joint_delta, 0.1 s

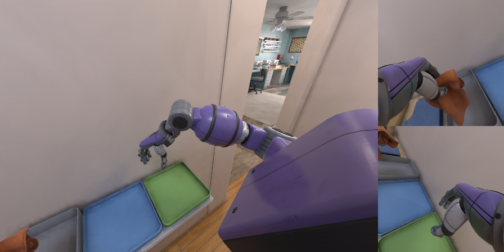R joints 52 69 -18 123 68 -74 19, 464 -280 1003, 0 0 -100, 94 34 0, 55, tips 15 12 124, 21 82 125, 4 82 125, -13 83 122. L joints 57 21 -32 133 10 -102 37, 491 83 1002, 24 -2 -97, -97 9 -24, 10, tips 20 -42 122, 20 -68 125, 4 -66 124, -12 -61 121. Torso joints 440. Base. Head -52 29. Camera 140 -73 1350, 55 -69 -48, -78 -62 0

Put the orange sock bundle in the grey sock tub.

R503498498500498496500499t500500500m500501500 L499501502500502502499490t498481490i501515496m500505498r500500499 B500493467
